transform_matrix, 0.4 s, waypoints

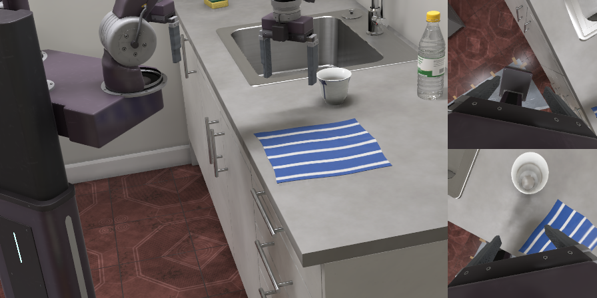R 370 -402 115, 0 0 -100, 0 -100 0, 110. L 344 -25 128, 0 0 -100, 0 -100 0, 110. Camera -1067 -1239 787, 72 53 -46, 55 -83 -9
right matrix: 1.000 0.000 -0.002 0.370 0.000 -1.000 0.002 -0.402 -0.002 -0.002 -1.000 0.115; gripper: 0.110
left matrix: 1.000 0.000 -0.002 0.344 0.000 -1.000 0.002 -0.025 -0.002 -0.002 -1.000 0.128; gripper: 0.110

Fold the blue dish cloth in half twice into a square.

right matrix: 0.913 -0.407 0.003 0.374 -0.407 -0.913 0.001 -0.428 0.002 -0.002 -1.000 0.106; gripper: 0.091
left matrix: 1.000 0.000 -0.001 0.344 0.000 -1.000 0.001 -0.024 -0.001 -0.001 -1.000 0.128
